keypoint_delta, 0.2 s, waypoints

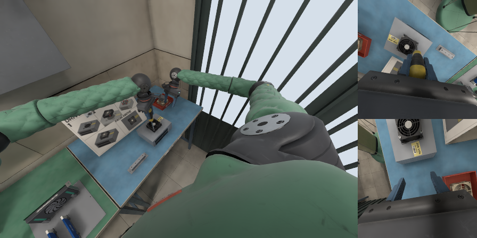R -69 606 652, -26 91 -34, -81 -1 58, 66. L -166 516 457, 1 100 0, -29 0 -96, 29. Base. Head -38 50. Camera 770, 0 77 64, 100 0 0

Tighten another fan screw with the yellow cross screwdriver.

R500500500 L500507498508500529492500474 B500500500
